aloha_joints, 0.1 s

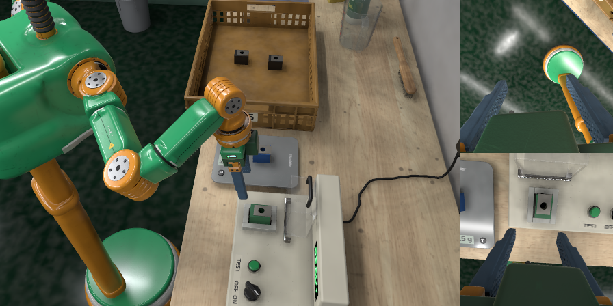R joints 99 111 -69 106 -91 112 -141, 209 -454 185, 10 -10 -99, -72 -69 0, 55. L joints 135 49 -104 81 -64 115 -147, 347 251 289, 0 0 -100, 0 -100 0, 80. Torso joints 856. Camera -112 -825 870, 39 50 -77, 78 -63 -2
[2.362, 0.863, -1.813, 1.407, -1.115, 2.011, -2.558, 1.00, 1.726, 1.939, -1.207, 1.847, -1.583, 1.961, -2.457, 0.69, 0.856]

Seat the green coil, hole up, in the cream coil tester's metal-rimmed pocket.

done
